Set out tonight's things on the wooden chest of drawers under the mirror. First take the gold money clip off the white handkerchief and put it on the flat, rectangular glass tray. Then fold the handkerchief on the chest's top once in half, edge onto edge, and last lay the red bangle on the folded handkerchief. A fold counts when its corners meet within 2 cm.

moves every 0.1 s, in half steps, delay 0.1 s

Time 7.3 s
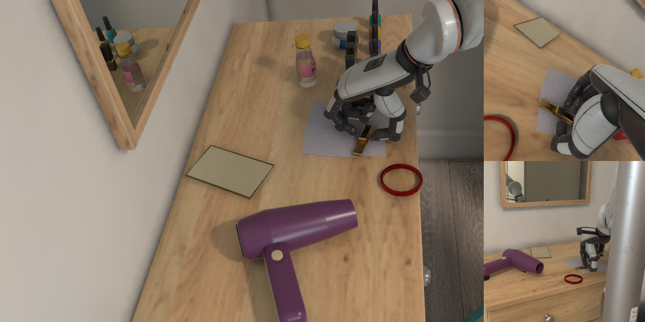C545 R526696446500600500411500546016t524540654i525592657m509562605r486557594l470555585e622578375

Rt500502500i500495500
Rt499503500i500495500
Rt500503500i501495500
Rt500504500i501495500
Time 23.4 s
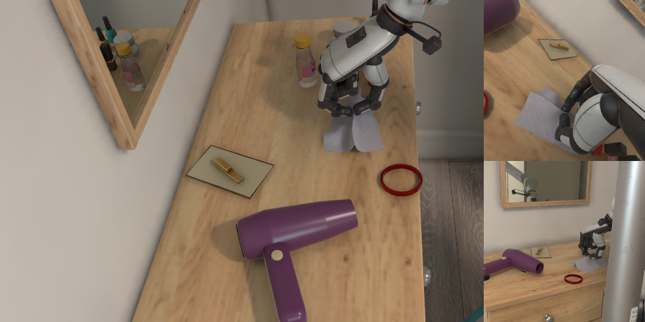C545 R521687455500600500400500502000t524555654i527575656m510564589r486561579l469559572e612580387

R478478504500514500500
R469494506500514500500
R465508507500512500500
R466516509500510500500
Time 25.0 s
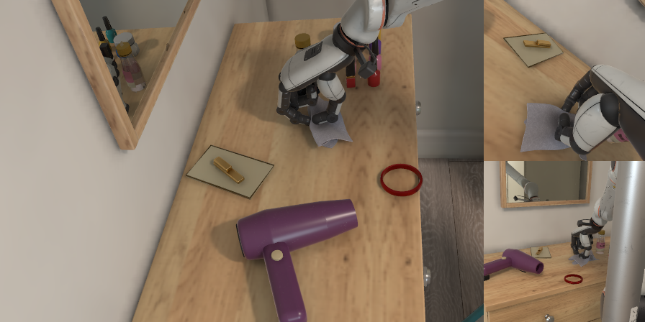C545 R501695459500600500402500522000t524555654i526576656m510564589r486561579l469559572e601583394

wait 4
R502496499t501505497i501495497m499499501r500500501l501500501
R502494499t501499499i500502499m499497505r500500505l502497504
R502494499t501492501i499510501m499500509r500497512l502496508
Rt500490501i498512501m500499512l501498506
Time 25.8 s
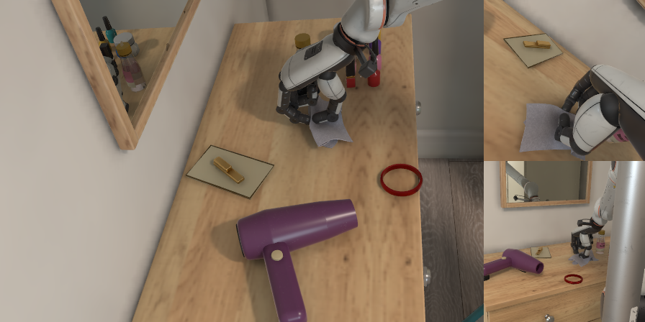C545 R501694459500600500402500522000t524555653i526576655m509563591r486561581l469558574e602583394

Rt500491501i499510501m500500509l500499504
Ri499504500m500498505r500500503l500500502
Rm500500503l500500502
R502492496t500497500i500502500r500499502l500500503
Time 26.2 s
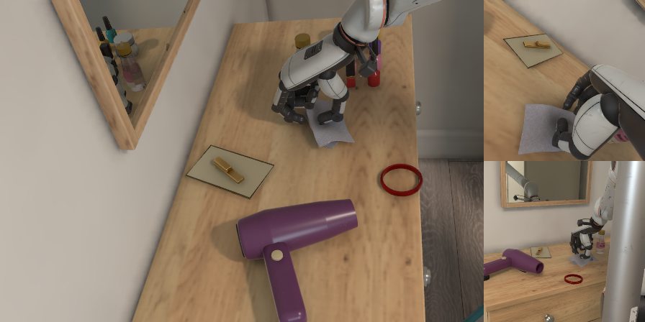C545 R501694459500600500402500522009t525544654i525589656m509561604r486558592l470555581e602583394

R501476492t500497500i500504500
R503468488500494500500l501500502
R502478483500484500500
R504492479500474500500
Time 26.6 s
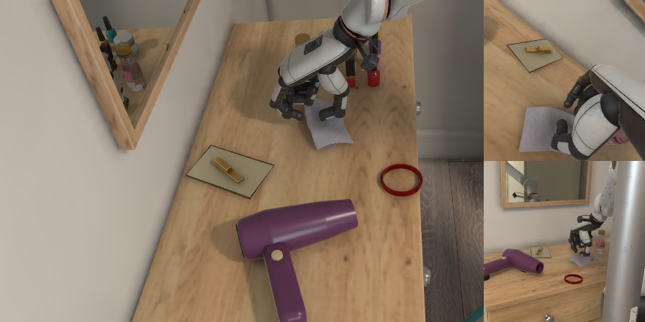C545 R501689457500600500402500519014t525542654i525592656m509562605r486557594l470555584e603582392

R505498473499466498500
R505498471499462498500
R504500469497462500500
R503506472497468500500
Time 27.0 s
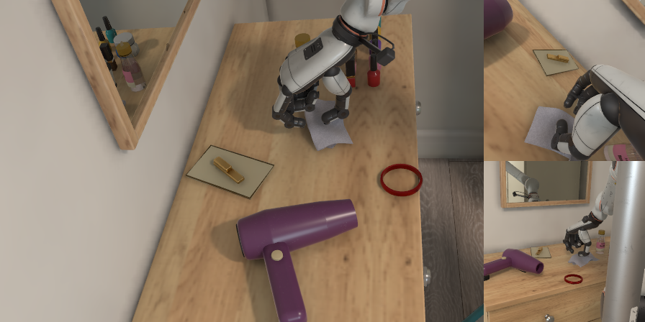C545 R502689452500600501400500496014t525541654i525593656m509562605r486557594l470555584e603583393

R503518475498476501500
R502528480498484501500
R503532490499492498500
R502526499
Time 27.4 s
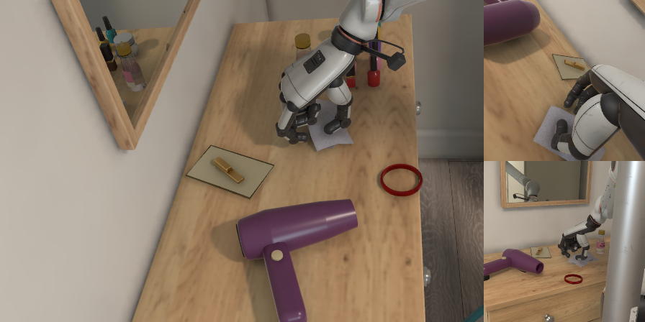C545 R502693447500600501403500476014t524542654i525593656m509562605r486557594l470555584e601584395

R502518499t500498502
hold
hold
hold
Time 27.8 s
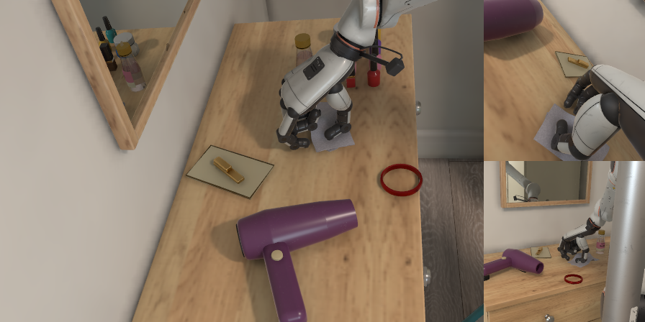C545 R502696447501600500403501476015t524541654i525593656m509562605r486557594l470555584e599584396

R499498498501500492500t500499501
R498498497505500483500t500503501i500497500
R496498498503500488500t500505500i500495500
Ri500495500
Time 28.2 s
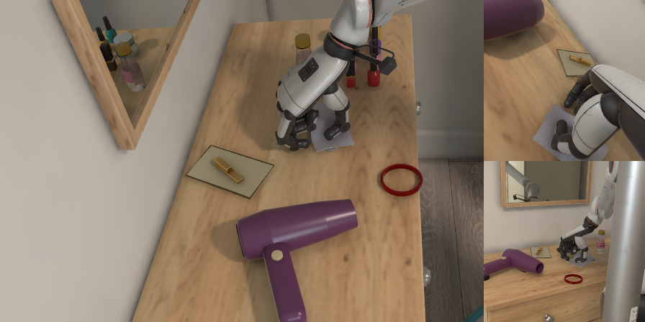C545 R502696446508600502403508476013t524542655i525591656m509562605r486557594l470555584e598585396

Ri500495500
Rt500502500i500495500
Rt500502500i501495500
Rt500503500i501495500
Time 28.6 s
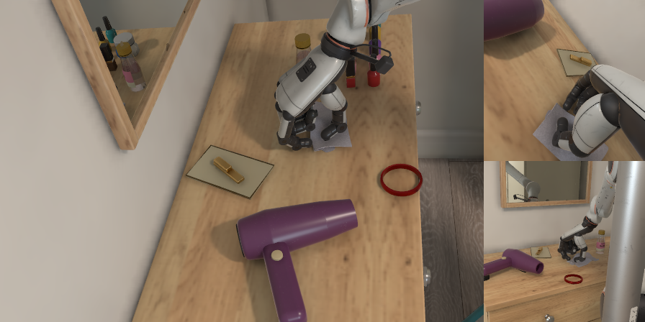C545 R502696447509600502403509476006t524546655i525585657m509562605r486557594l470555584e597585397

Rt500504500i501495500
Rt500504500i500495500
Rt500504500i500494500
Rt500504500i500494500
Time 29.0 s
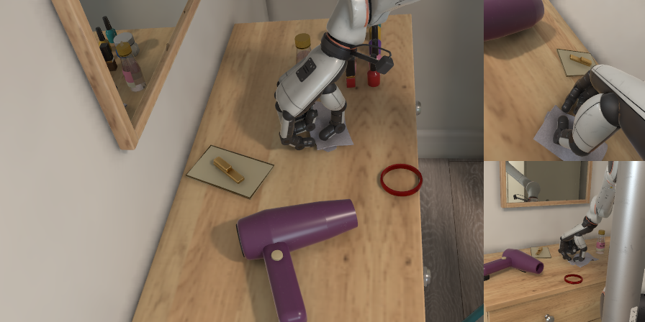C545 R502696447508600502403509476000t524550655i526580657m509562605r486557594l470555584e597585397

Rt500504500i501494499
Rt500505499i501494498
Rt500501499i500498499
Rt501504497i501495497m500500499r500500499
Rt501507497i502492496m500500496r500500496l500501497
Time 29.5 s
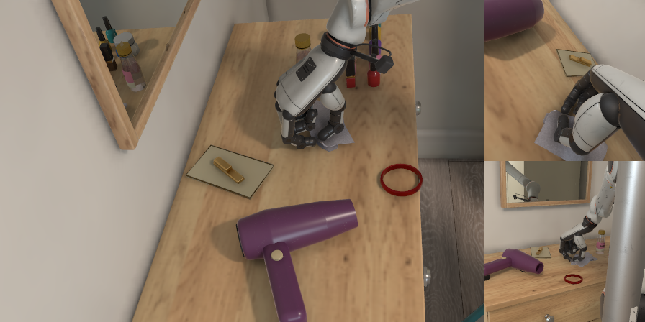C545 R502696447508600502403509476000t524552655i526577658m509561605r486557594l470555584e597585396

Rt501509496i502491495m500500495l501500496
Rm500500495r500500496l501501496
Rm500500495r500500496l501501496
Rm500500496r500500496
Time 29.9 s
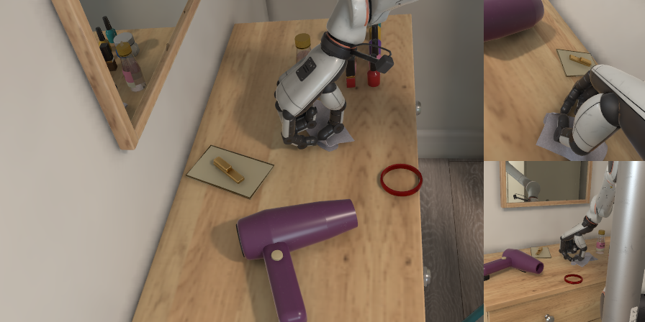C545 R502696447508600502403509476000t525553655i527575657m509562599r486557589l470556580e597585396

Rm500500496r500501496l500501497
Rm500500496r500501496l500501497
Rm500500496r500501496l500501497
R502498499501502502500m500500496r499501496l500501497
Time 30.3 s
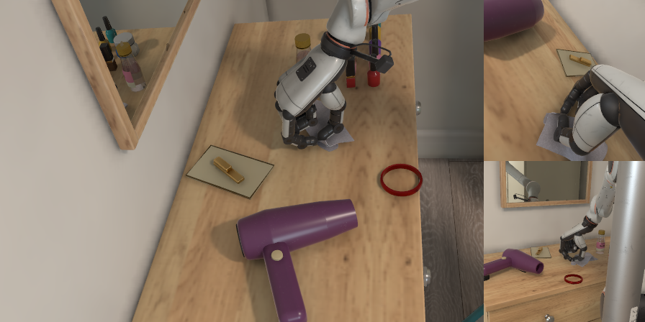C545 R502696447509600502403509476000t525553655i527575657m509562594r486557584l470558575e597585396

R501488494499508506500m500501497r499501497
R498478491497514510500m500502498r499502498l500501498
R491476489499518511500m500502498
R484480490500522510500i501494498r500502499
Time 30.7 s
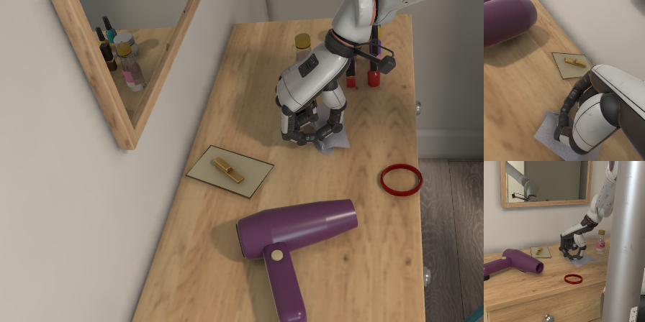C545 R501693446504600500401504483000t525555654i527572655m509563590r486559580l469559573e600584394

R477486487501528507500r500502499
R474492487500530503500
R474494487501526502500t500508496i501494497
R479496489501520502500
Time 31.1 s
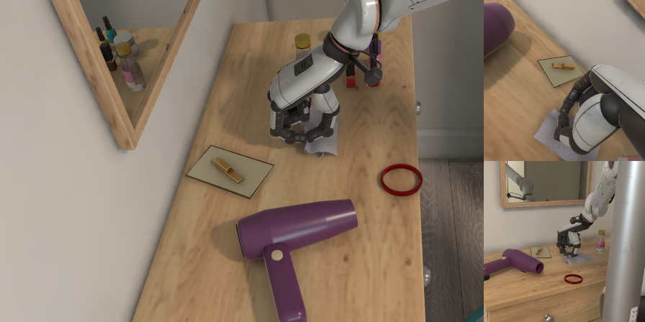C545 R496690443500600499400501504000t525555655i528572656m509564589r486561580l469559572e603582390

R488498494501510502500
R496498498
hold
hold
R491502502500506500500
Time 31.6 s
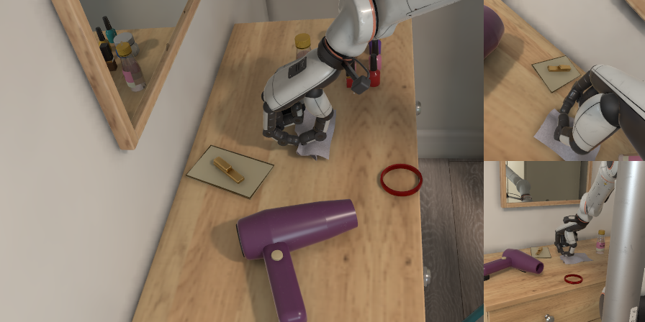C545 R493690442500600500401500511000t525555655i528572656m509564589r486561580l469559572e603582389

R481506505500514500500
R477510506500516500500
R479510506500516500500
R482512504501514502500
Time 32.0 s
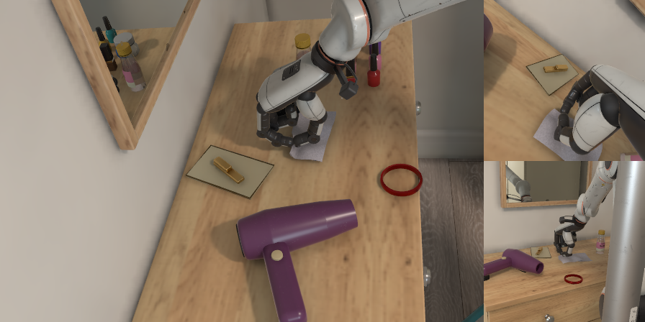C545 R490691442500600499401500517000t525555655i528572656m509564589r486561579l469559572e600583389

R487514503501510502500
R493508501
hold
hold
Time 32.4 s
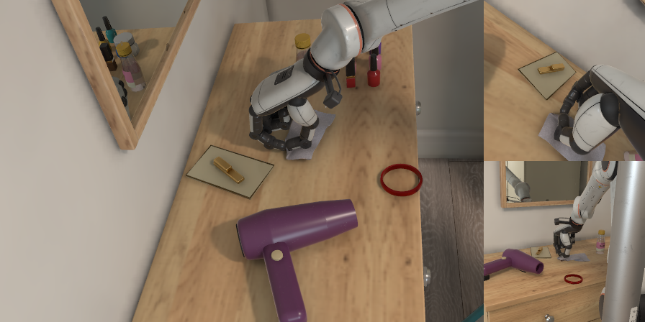C545 R486694444500600499404500526000t525554655i528572656m509564589r486561579l469559572e597583390

hold
R503498500t500507497i500495497m500500501l500500501
R503494500t500501498i499503499m500498507r500500504l502497503
Rt500492499i498513500m500498512r500495508l501498506
Rt500489501i498515501m499499513r500497512l501498507
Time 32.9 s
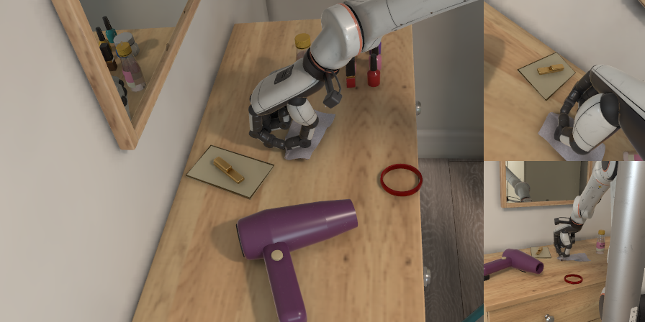C545 R486694444500600500403500526000t525555654i527573655m509563591r486561581l469559573e598583390

Rt500490501i498513501r500498509l500499505
Rr500501505
Rm500500502r500500502l500500502
Rm500500502l500500502
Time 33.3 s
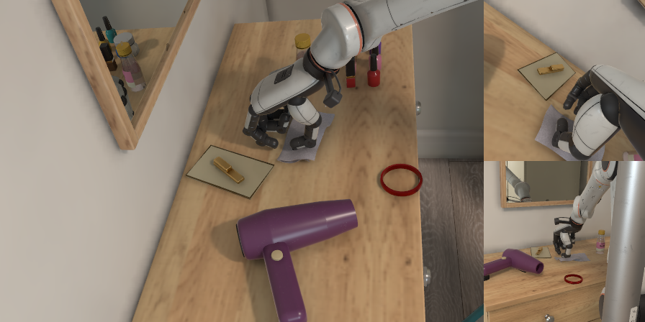C545 R486694444500600500403500526010t525544654i525589656m509562604r486557592l469556581e598583390

R502490499t500501500i500499500r500500501l500500502
R503476498l501500502
R512462493l501500502
R531456481
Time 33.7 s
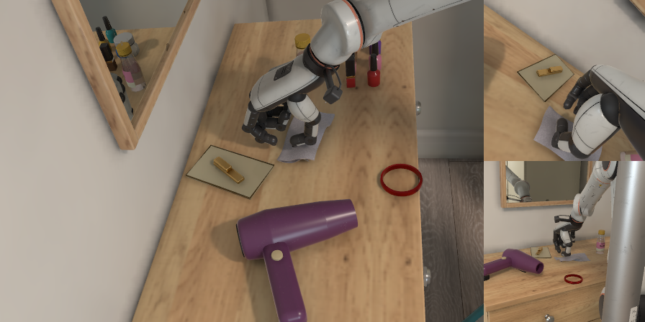C545 R487690443500600500403500526010t525544654i525589657m509562605r486557594l470556583e599583389

R554464465l500499501
R571482454500498500500
R580500447500496497500
R584506444500496497500
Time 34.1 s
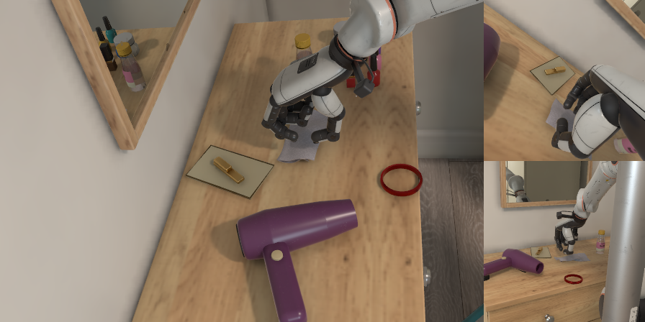C545 R499685436499600500403499525010t525545654i525589657m509562605r486557594l470555585e611580382

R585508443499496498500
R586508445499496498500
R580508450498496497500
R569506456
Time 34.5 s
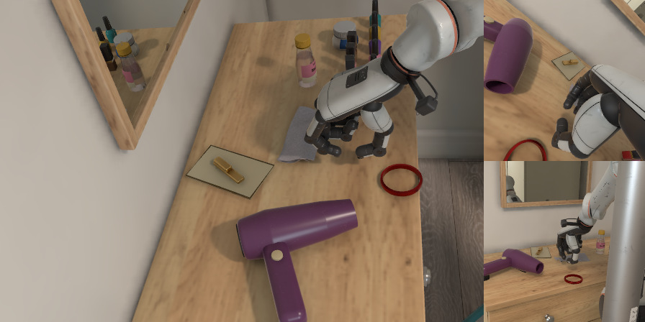C545 R515686425499600501403498523010t525545654i525589657m509562605r486557594l470555585e628579370

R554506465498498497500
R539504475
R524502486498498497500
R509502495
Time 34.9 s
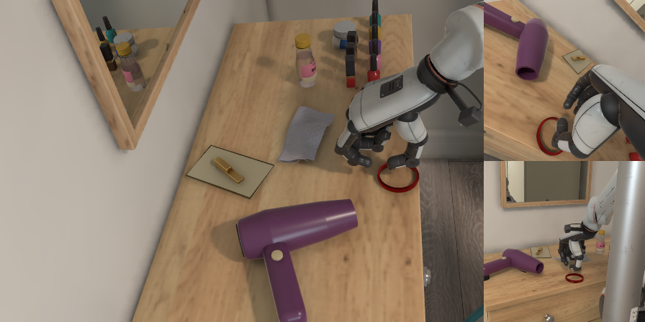C545 R528687417499600500402499522010t525545654i525589657m509562605r486557594l470555585e640581362

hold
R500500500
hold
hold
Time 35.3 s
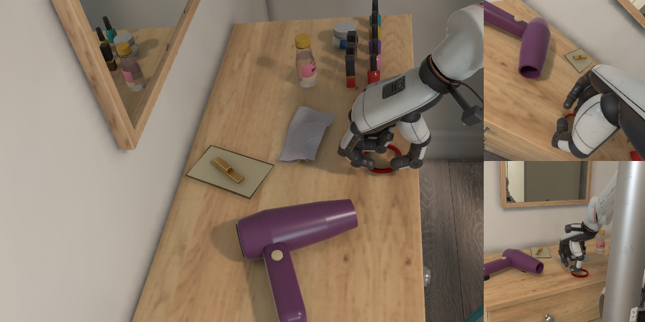C545 R529687416500600500402500521010t525545654i525589657m509562605r486557594l470555585e641581362

hold
R494500515
R488502533
R481504548
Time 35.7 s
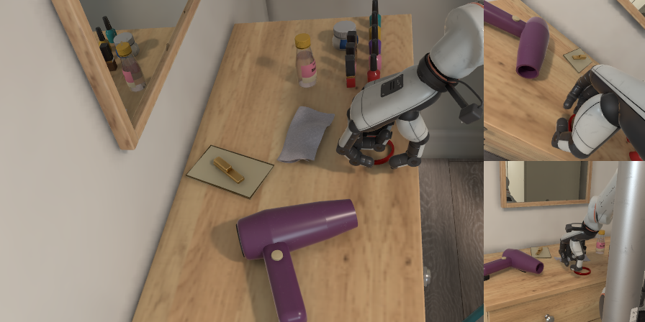C545 R528687418500600500402500521010t525545654i525589657m509562605r486557594l470555585e640581362

R482504555
R485504545
R489502531
R495500517503500500500
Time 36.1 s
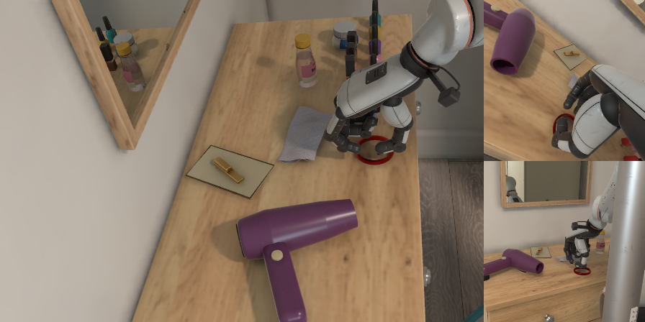C545 R524688428500600499402501521010t525545654i525589657m509562605r486557594l470555585e630579368

hold
hold
hold
R497502510
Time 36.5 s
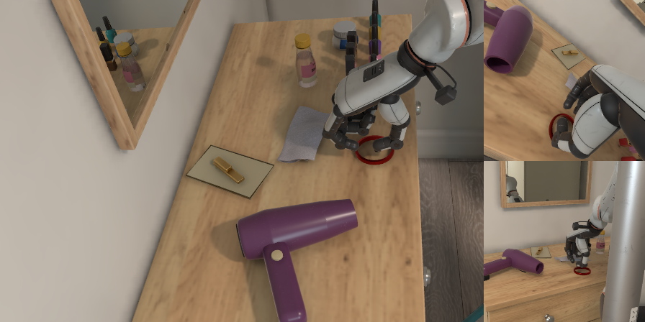C545 R524688430500600500402500521010t525545654i525589657m509562605r486557594l470555585e629579369

R493508521
R488512530
R488512533
R492510529
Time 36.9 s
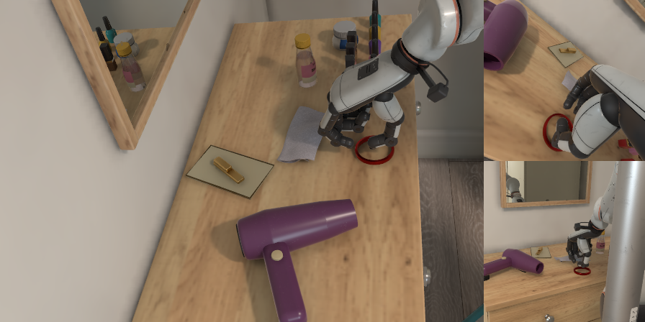C545 R521690435500600500402500521010t525545654i525589657m509562605r486557594l470555585e625578372

R495506519
R497502510
hold
hold
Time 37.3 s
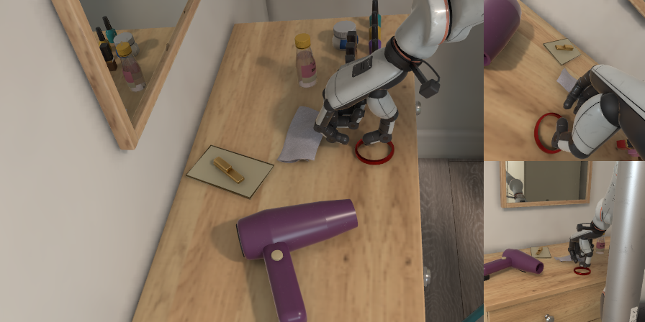C545 R520692438500600500402500521010t525545654i525589657m509562605r486557594l470555585e621578375

hold
R500510500
R498520501
R498522501
R498518501
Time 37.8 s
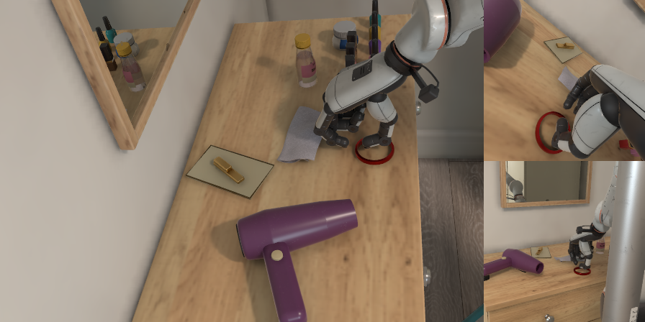C545 R520695439500600500402500521010t525545654i525589657m509562605r486557594l470555585e620578376

R500510500
hold
hold
hold
R500502500
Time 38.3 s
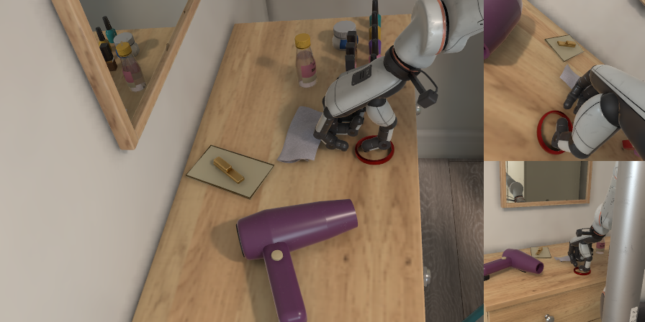C545 R520696439500600500402500521010t525545654i525589656m509562605r486557594l470555585e619579377

Ri500499500
R502504499
hold
hold
hold
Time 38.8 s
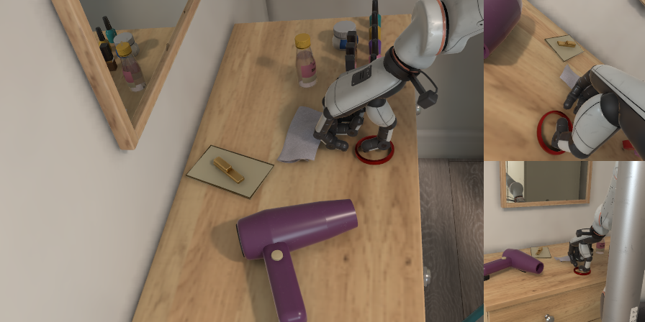C545 R520697439500600500402500521009t525545654i525589656m509562605r486557594l470555585e619579378

Ri500499501
Rt500502500i500498501
Rt500504500i500496501
R502504499t499504500i500495500
Rt500504500
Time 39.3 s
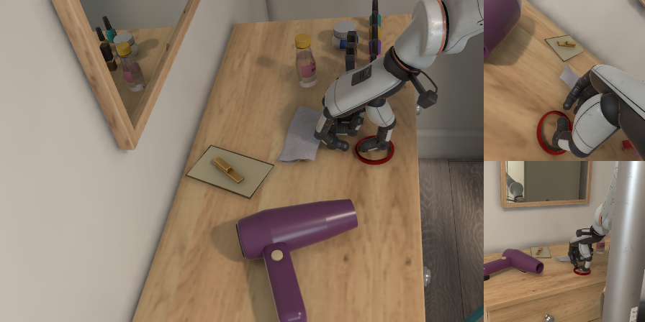C545 R520697439500600500402500521005t525547654i525586656m509562605r486557594l470555585e619579378

Ri501496500
R502502499t500503500i500496501
Rt500503500i500496501
Rt500503500i500496501
